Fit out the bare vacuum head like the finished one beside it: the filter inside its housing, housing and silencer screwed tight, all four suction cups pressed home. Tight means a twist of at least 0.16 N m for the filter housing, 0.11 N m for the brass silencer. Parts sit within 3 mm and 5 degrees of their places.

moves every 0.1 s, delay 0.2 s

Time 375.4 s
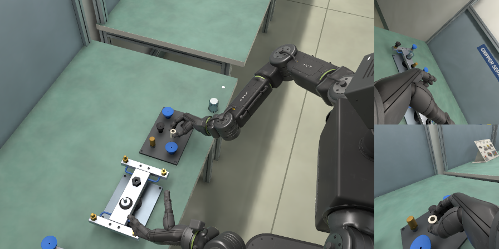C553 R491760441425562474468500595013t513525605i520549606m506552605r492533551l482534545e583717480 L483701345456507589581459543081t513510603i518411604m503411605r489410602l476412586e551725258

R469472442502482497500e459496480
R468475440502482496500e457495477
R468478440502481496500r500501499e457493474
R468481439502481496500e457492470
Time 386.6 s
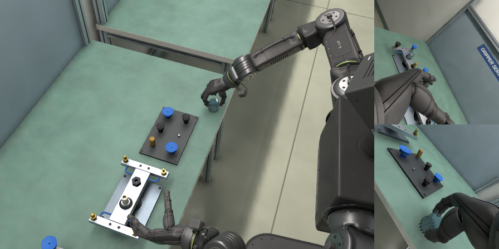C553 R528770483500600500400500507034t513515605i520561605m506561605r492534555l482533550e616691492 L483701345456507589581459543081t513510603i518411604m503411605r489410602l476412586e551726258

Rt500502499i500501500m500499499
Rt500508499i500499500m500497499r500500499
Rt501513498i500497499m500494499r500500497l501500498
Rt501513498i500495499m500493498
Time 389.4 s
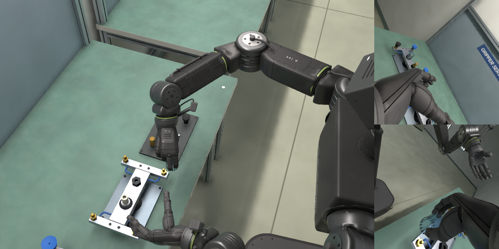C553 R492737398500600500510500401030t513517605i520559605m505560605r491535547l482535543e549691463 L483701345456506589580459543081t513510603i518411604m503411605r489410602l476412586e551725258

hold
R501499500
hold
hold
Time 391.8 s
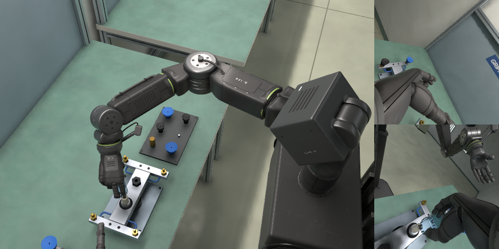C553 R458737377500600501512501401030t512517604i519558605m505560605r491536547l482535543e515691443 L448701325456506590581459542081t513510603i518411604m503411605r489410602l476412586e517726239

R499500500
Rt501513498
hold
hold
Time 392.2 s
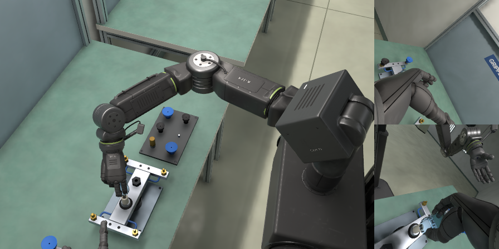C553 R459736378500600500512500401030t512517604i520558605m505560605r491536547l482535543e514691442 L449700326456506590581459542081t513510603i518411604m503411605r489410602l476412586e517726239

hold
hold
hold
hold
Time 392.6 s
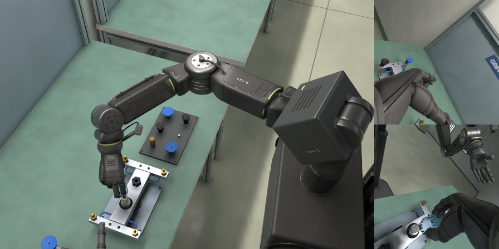C553 R459736378500600500512500401030t512517605i520558605m505560605r491536547l482535543e514691442 L449701326456506590581459542081t513510603i518411604m503411605r489410602l476412586e517726239

hold
hold
R503506500
R503513501t502513497
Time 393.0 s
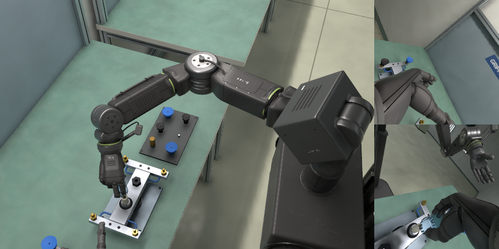C553 R458737378500600500512500401030t512517605i520558605m505560605r491536547l482535543e514691442 L449701326456506590581459542081t513510603i518411604m503411605r489410602l476412586e517726239

R504519501499500499500
R504521501
R503522500t501510498m500494498
R502523500t500508499i500496499m500495499
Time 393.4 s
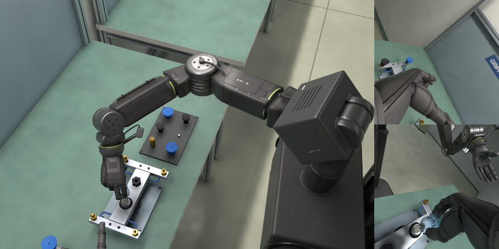C553 R459741378500600500512500401030t514517605i520559605m505560605r491536547l482535543e515693442 L449701326456506590581459543081t513510603i518411604m503411605r489410602l476412586e517726239

R502523500
R501523500i500497499
R501518500t500510498
R501512500
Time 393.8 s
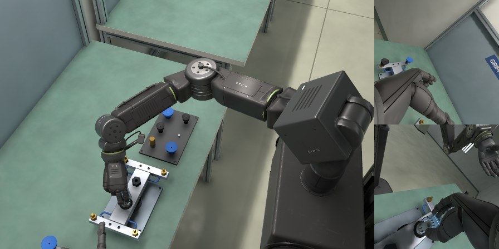C553 R459749378501600499512499401030t513516605i520558605m505560606r491536547l482535543e515698442 L449701326456506590581459543081t513510603i518411604m503411605r489410602l476412586e517726239

R502508500
R502505501
hold
R501502501
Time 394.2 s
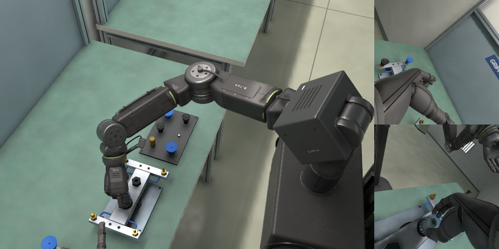C553 R459753378501600499512499401030t513517605i520559605m505560606r491536547l482535543e515700441 L449701326456506590581459542081t513510603i518411604m503411605r489410602l476412586e517726239

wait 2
Rt500510498i499495499m500493498
Rt501511498
R501500501500503500500t501515497i499493498m500491497
R501500501500516500500t501521494i499490497m500488496e505493509
R501500500500531500500t501522494
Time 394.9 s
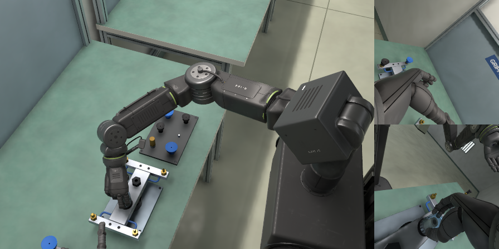C553 R459753378501600499512499401030t513517604i520559605m505560605r491536547l482535543e515700441 L449701326456506590581459542081t513510603i518411604m503411605r489410602l476412586e517726239

R501500500500543500500t502522494i499490498
R501500500500550500500m499488496
R501500501499552500500
R501500501499552501500
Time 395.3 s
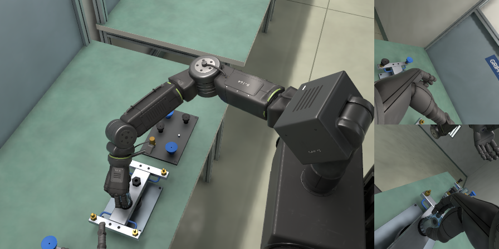C553 R459753378501600501473501404029t513518604i520558605m506560605r491536547l482535543e519696447 L449701326456506590581459542081t513510603i518411604m503411605r489410602l476412586e517726239

R501500501499552501500
R501500500499552501500
R501500501499553501500
R500500501499553501500
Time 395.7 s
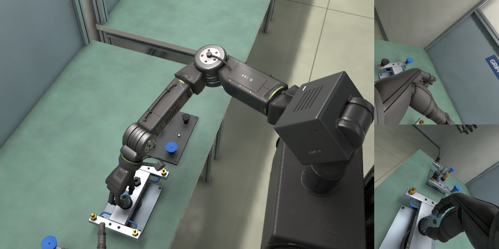C553 R459753378501600500426501433029t513519604i520559605m505561605r491536547l482535543e521691450 L449701325456506590581459542081t513510603i518411604m503411605r489410602l476412586e517726239

R500500501499554501500e489513487
R500500501500554501500i498488496m500486495
R500500501500553501500e476496473
R501500501500553501500e471480467
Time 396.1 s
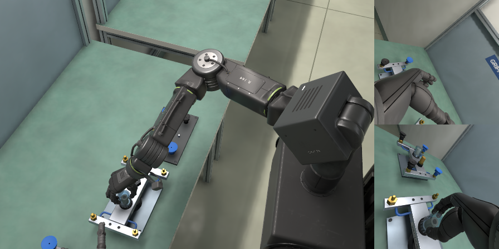C553 R459753377501600499401500484029t513519604i520559605m505561605r491536547l482535543e519695447 L449701326456506590581459542081t513510603i518411604m503411605r489410602l476412586e517726239

R501500501501553501500e466462458
R502500502501553500500e465446446
R501500502501553500500e468438437
R502499503502551501500e475443436
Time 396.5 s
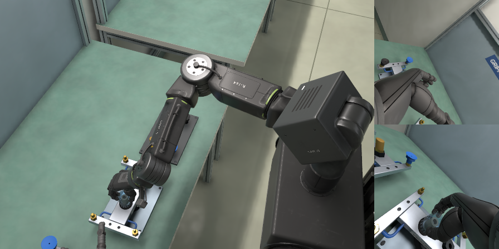C553 R458753377500600498408501540028t513519604i520558605m506560605r491536547l482535543e510686435 L449701326456506589581459543081t513510603i518411604m503411605r489410602l476412586e517726239

R502497503502538501500e484458448
R502495503
R502495502501510500500e497485483
hold
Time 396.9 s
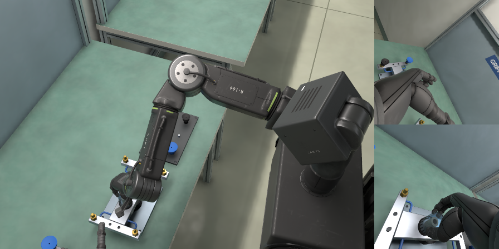C553 R458753378499600500434499575029t514518604i520558605m506560605r491536547l482535543e504671419 L449701325456506589581459542081t513510603i518411604m503411605r489410602l476412586e517726239

hold
hold
hold
Rt501516496i498492498m499490497
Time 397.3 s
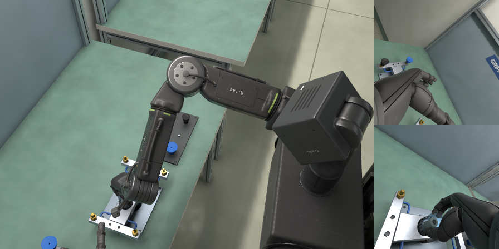C553 R458753378499600500437500577029t514518605i520558605m506560605r491536547l482535543e504669417 L449701326456506590581459542081t513510603i518411604m503411605r489410602l476412586e517726239

Rt500506499i499497499m500497499
Rt500499500i500501500m500501500
R502497501t500499500m500501500
Rt499499500i500501500m500502500
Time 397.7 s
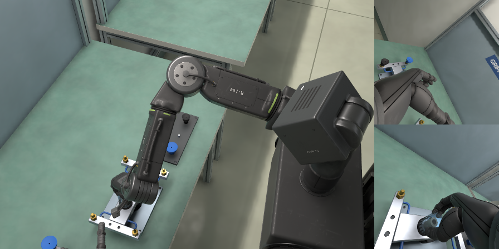C553 R458753378499600500437499578031t515517605i520560605m506561606r491536547l482535543e504669417 L449701326456506590581459542081t513510603i518411604m503411605r489410602l476412586e517725239

Rt499498500i500502500m500502500
Rt499494500i500506500m500505500r500499501l500499501
Rt499493499i500508500m500506499r500500503l500500502
Rt499496500i500505501m500505500r500499504l500499503
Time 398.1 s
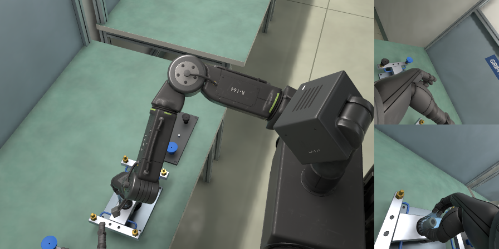C553 R458752378499600500437499578038t514514605i520563605m506564606r491536547l482535543e504669417 L449701326456506590581459542081t513510603i518411604m503411605r489410602l476412586e517725239

Rt499499500l501497503
R501499501499496499500m499501500r500498504l501498504
R501500502495478494500
R500501502490457488500r500499503l500500502e515496536
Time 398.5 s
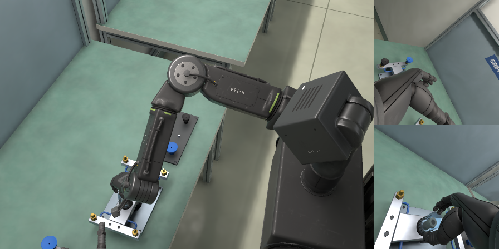C553 R458752378499600500436499577047t513510605i520568606m506569605r492534552l482533547e504669417 L449701326456506590581459542081t513510603i518411604m503411605r489410602l476412586e517725239

R499502503488441481500
R499501502489433478500l500500501
R498501500492430476500r500500501
R497501498496428477500
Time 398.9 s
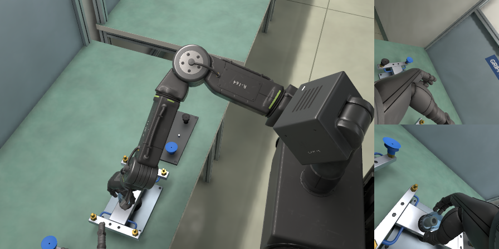C553 R459753378520598495408520534046t513510605i520568606m505569605r492533555l482533549e508668428 L449701326456506590581459542081t513510603i518411604m503411605r489410602l476412586e517726239

R498500496499428483500e498519503
R500499496500427490500e498520502
R502499496499428496500e497519500
R504499498499428499500
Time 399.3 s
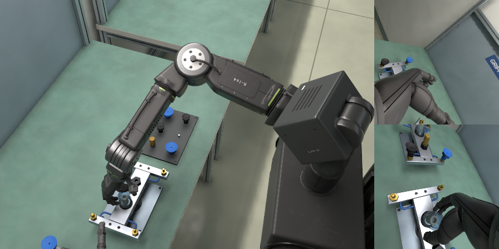C553 R459753378536591518417541462046t513510605i520568606m505569605r492533555l482533550e508674431 L449701326456506590581459543081t513510603i518411604m503411605r489410602l476412586e517726239

R504499499499428500500
R505500499499428501500
R505500499499428501500e496518495
R506500500500428500500e496512492
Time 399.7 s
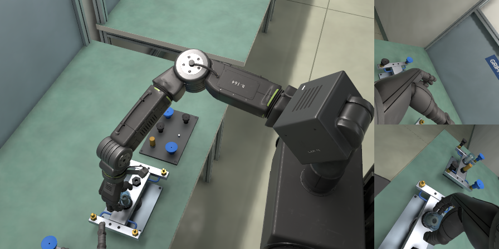C553 R459753378514591539469541414046t513510605i520568606m505569605r492533555l482533550e508680431 L449701326456506590581459543081t513510603i518411604m503411605r489410602l476412586e517726239

R505499501500428500500e495509490
R506500502500428500500e493499486
R505499502500428500500e493488484
R504499503500428500500e494480483
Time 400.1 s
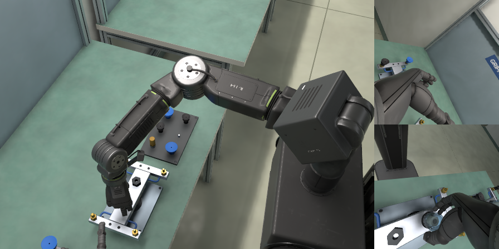C553 R459753378483591537539541417046t513510605i520568606m505569605r492533555l482533550e506683429 L449701326456506590581459543081t513510603i518411604m503411605r489410602l476412586e517726239

R503499504500428500500e494484484
R502499504500428500500e495483484
R502499505500428499500e497489489
R502499505500429499500e498491492
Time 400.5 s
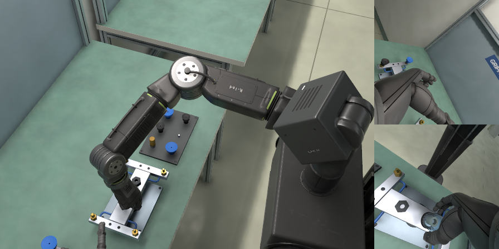C553 R459753378461591514586541469046t513510605i520568606m505569605r492533555l482533550e505678424 L449701326456506590581459542081t513510603i518411604m503411605r489410602l476412586e517726239

R501499505500429500500e499488493
R500500504500432500500e500487494
R500499503500450500500
hold
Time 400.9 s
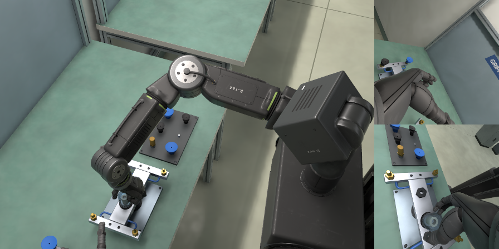C553 R459753378463591483583541538046t513510605i520568606m505569605r492533555l482533550e504674422 L449701326456506590581459542081t513510603i518411604m503411605r489410602l476412586e517726239

hold
R501499501500496500500
hold
hold
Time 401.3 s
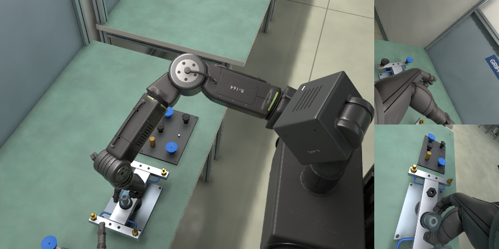C553 R459753378469591474571541557046t513510605i520568606m505569605r492533555l482533550e504673422 L449701326456506590581459542081t513510603i518411604m503411605r489410602l476412586e517726239

hold
Rt500503500i500497500m500497500
Rt500505500i500495500m500495500
Ri500494500
Rt499501500i500494500m500495500
Rt499499500i500493500m500495500
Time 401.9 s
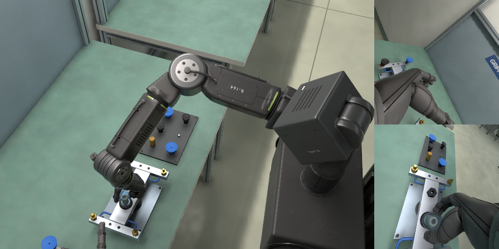C553 R459753378469591474571541558040t513512605i520564606m505565605r492533555l482533550e504672422 L449701326456506590581459542081t513510603i518411604m503411605r489410602l476412586e517726239

Ri500498499m500495500
Rt500502500i499496499m501500500
R501500500t501512499i499493499m500497499r500501499
Rt501520496i499489498m500493497r500500497l501500498
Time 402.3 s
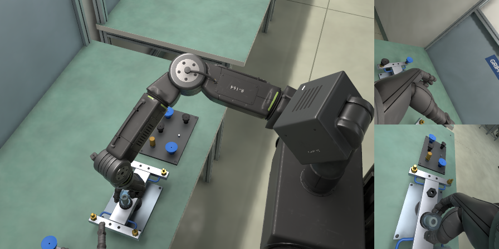C553 R459753379469591474571541558036t513513605i520561606m505562605r492534555l482533550e504673422 L449701326456506590581459542081t513510603i518411604m503411605r489410602l476412586e517726239

Rt502524494i498486496m500490496
R501500500500504500500r500500498
R502499499500524501500t501523494i498486496m500488496r500500498l501500498
R503499497500546501500r500500498e499502498
R503499496500564501500i498486497m499488497r500500498l500500498
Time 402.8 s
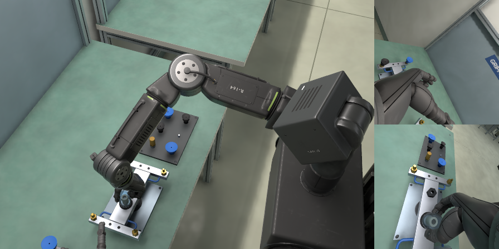C553 R459753379467592477574540553034t513514604i520560605m506561605r492534552l483533547e504673421 L449701326456506590581459542081t513510603i518411604m503411605r489410602l476412586e517726239

R502499495500573501500e499502499
R501500495500576501500r500500498l500500498e500500500
R500500495499577501500
R498500496499577501500
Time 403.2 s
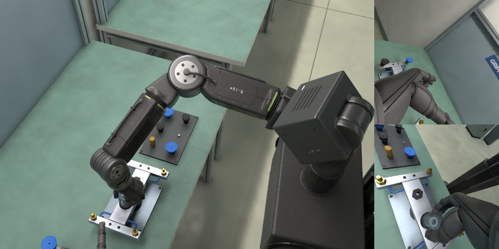C553 R460753378460591505591541490034t512514604i520560606m505561605r492533550l482533545e504673421 L449701326456506590581459542081t513510603i518411604m503411605r489410602l476412586e517726239

R497500497499577501500t503524494r500501498l500501499e504507513
R497500498500577501500
R496500499500577501500
R496500500500577501500
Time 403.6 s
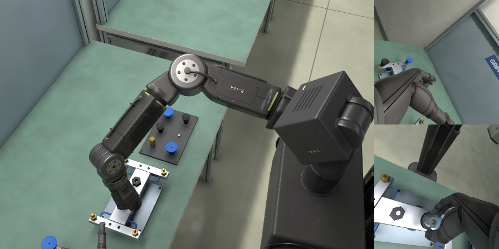C553 R459753377477591533553540425034t512514604i520560606m505561605r492534548l482534544e505674424 L449701326456506590581459542081t513510603i518411604m503411605r489410602l476412586e517726239

R496500501500577501500
R496500503501577501500r499501499l500501499e504486503
R497500504501577500500e504489504
R497500505501577500500e504493505
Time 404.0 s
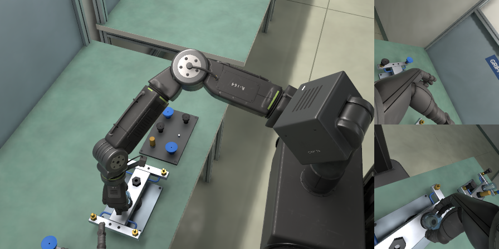C553 R459754377510591539479540411034t512514604i520560606m505561605r492535547l482534543e506671426 L449701326456506590581459542081t513510603i518411604m503411605r489410602l476412586e517726239

R498500506501577500500e503495504
R499500507501577500500e503497504
R501500507501577500500e500497499
R502500507501577500500e500502501
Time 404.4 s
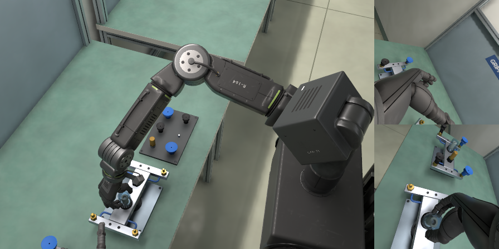C553 R458754377536591519420541456034t512514604i520560606m505562605r491535547l482535543e508669428 L449701326456506590581459542081t513510603i518411604m503411605r489410602l476412586e517726239

R503500507501577500500
R504500506501578499500
R506500506501578499500e495496487
R507500505501577498500e494500487
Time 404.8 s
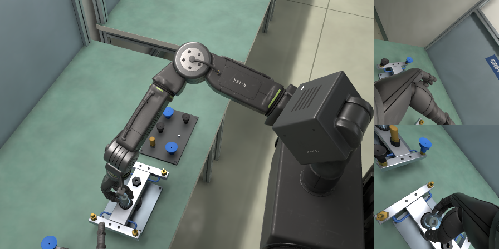C553 R458754378538591485414540530034t512514604i520560606m505562605r491535547l482535543e508668428 L449701326456506590581459542081t513510603i518411604m503411605r489410602l476412586e517726239

R507500504501577498500e494506490
R508500503501577498500
R508500502500577499500e494506489
R508500500500577499500e494502486
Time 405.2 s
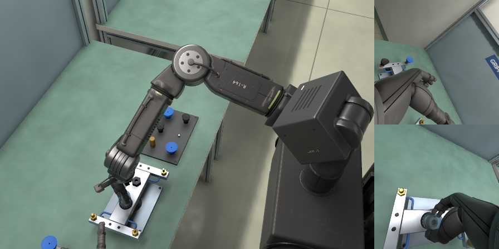C553 R458754379514591462466541585034t512514604i520560606m505562605r491535547l482535543e506668425 L449701326456506590581459542081t513510603i518411604m503411605r489410602l476412586e517726239

R508500499500573499500e494497483
R506500499500554499500e496496486
Re498496491
R503499500499513500500
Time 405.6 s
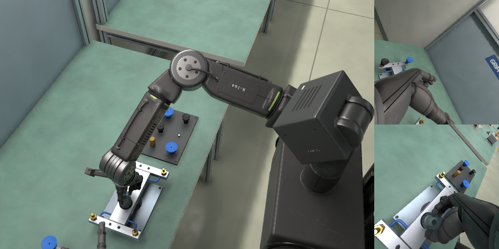C553 R459754379483592463536540584034t513514605i520560606m505561605r491535547l482535543e505667420 L449701326456506590581459542081t513510603i518411604m503411605r489410602l476412586e517725239

R502499500
hold
hold
Rt502518496i499490497m500491497r500501500
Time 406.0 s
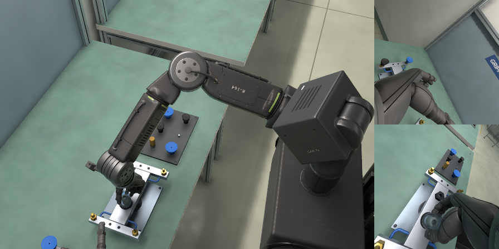C553 R459754379479592465546540579034t513514605i520560606m505561605r491535547l482535543e505667419 L449701326456506590581459542081t513510603i518411604m503411605r489410602l476412586e517726239

Rt501506499i500496499m500497499
Rt500499500i500501500m500501500r500499500
Rt500499500m500501500r500499500
Rt500498500i499501500m500502500
Rt500498500i499502500m500503500
Rt500495500i499507500m500506500r500500501l500500501
Rt499496500i500508499r500500503l500499503
Rt499499500i500505500r500501504l501499505
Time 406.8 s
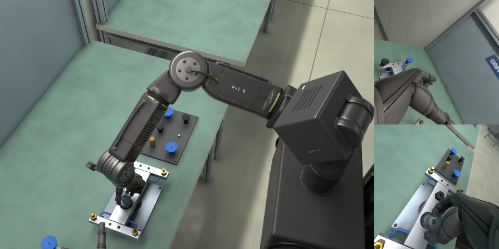C553 R459754379479591465546541579041t513511605i520564606m505565605r491535547l482535543e505667419 L449701326456506590581459542081t513510603i518411604m503411605r489410602l476412586e517725239

Ri500501500r500499505l500500503
R501500501500496500500t500502500i500499500r500499503l500500502
R500500501500476500500r500500502l500500501
R499500501500454500500r500500502l500500501
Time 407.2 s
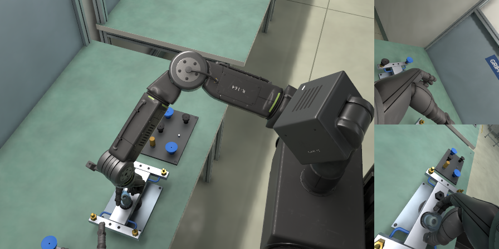C553 R459754379480591465545541579048t512509605i520570606m505569605r491534552l482534547e505667419 L449701326456506590581459542081t513510603i518411604m503411605r489410602l476412586e517726239

R498500501500436500500l500500501e503501509
R497499501500427500500r500500502l500500501e504507515
R497499500500424500500
R497499499500423500500r500500501l501500501
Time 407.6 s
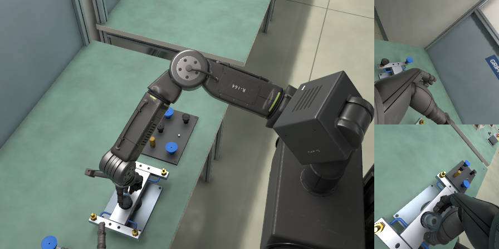C553 R459754378499591459504541591047t513510605i520569605m505569605r492534554l481534548e506667422 L449701326456506590581459542081t513510603i518411604m503411605r489410602l476412586e517726239

R497499498500423501500
R498499497500423501500e505509515
R499499497500423501500l500499501
R500500497500423501500e504510512
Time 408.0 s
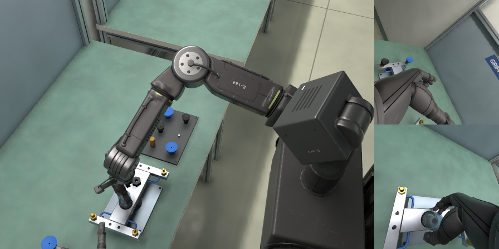C553 R459754378530591472435541563047t513510605i520569605m505569605r492534556l482534549e507670427 L449701326456506590581459542081t513510603i518411604m503411605r489410602l476412586e517726239

R500499496499423500500
R501500496499423500500e502514508
R502499497499423500500e500516505
R503500497499423501500
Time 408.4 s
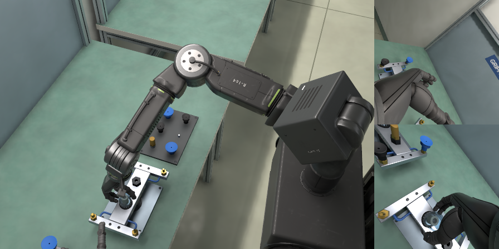C553 R459754378541591503409541493047t513510605i520569605m505569605r492534556l482533550e508674431 L449701326456506590581459542081t513510603i518411604m503411605r489410602l476412586e517726239

R504499498499423501500
R505500498499423501500e498521500
R505499499499423500500e496519495
R506499499500423500500e495511491
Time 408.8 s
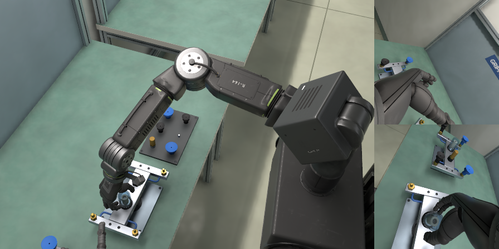C553 R459754378525591533445541428047t513510605i520569605m505569605r492534556l482533550e508680432 L449701326456506590581459542081t513510603i518411604m503411605r489410602l476412586e517725239

R506500500500422500500e494510489
R505499501500422500500e495506489
R505499501499422500500e493496485
R505499503499423500500e493485483
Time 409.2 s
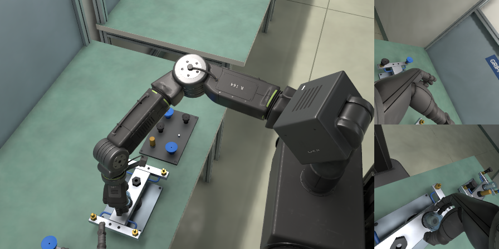C553 R459754378492591541517541411047t513510605i520569605m505569605r492534556l482533550e506683429 L449701326456506590581459543081t513510603i518411604m503411605r489410602l476412586e517726239

R504499504500423500500e493479481
R504499505500423500500e494482483
R503499505500423500500e496489488
R502499505500423500500e496488488
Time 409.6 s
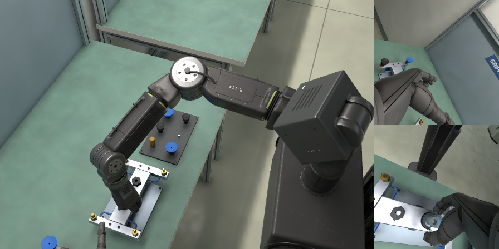C553 R459754378465591521578541454047t513510605i520569605m505569605r492534556l482533550e505678424 L449701326456506590581459542081t513510603i518411604m503411605r489410602l476412586e517725239

R501499505500423500500e498487491
R500500505501426500500e499490494
R500499504501446499500
hold
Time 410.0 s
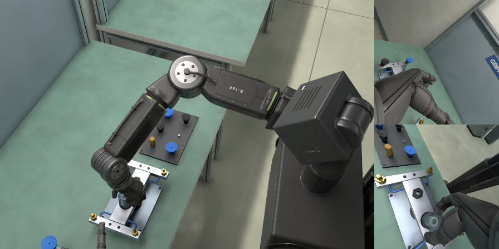C553 R459754378461591487587541528047t513510605i520569605m505569605r492534556l482533550e504674422 L449701326456506590581459542081t513510603i518411604m503411605r489410602l476412586e517726239

R501499501500487500500
hold
hold
hold
